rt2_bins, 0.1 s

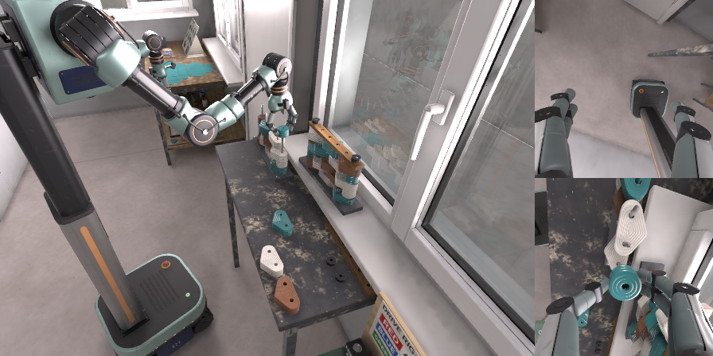R 580 -307 210, 12 -2 -99, 98 -13 12, 36, tips 0 -27 145, 12 26 146, -12 26 146. L 424 327 176, 0 0 -100, 0 -100 0, 126, tips 0 75 145, 12 -74 147, -12 -74 147. Base. Camera -112 -1030 782, 51 59 -62, 76 -65 0

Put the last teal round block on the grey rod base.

0 128 128 126 128 128 128 211 128 128 128 128 128 128 128 128 128 128 128 128 128 128 128 0 128 128 128 128 128 128 128 128 128 128 128 128
